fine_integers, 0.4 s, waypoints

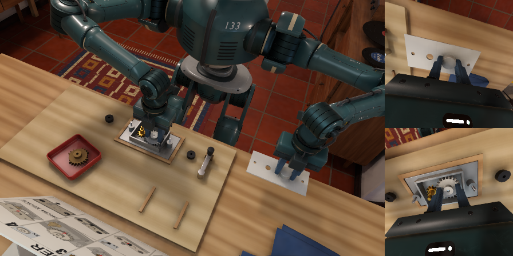R 401 -42 43, 0 0 -100, 0 100 0, 31. L 394 344 111, 0 0 -100, -1 100 0, 30. Base. Camera 875 207 737, -62 -17 -77, -39 91 11
40104,-4157,4327,-37,-31409,20,3123,39401,34364,11132,-114,31383,0,3033,0,0,0

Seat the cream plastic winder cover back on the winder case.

40183,-4113,6478,-44,-31411,20,3123,39404,34361,11156,-113,31382,-3,0,-4,0,-1
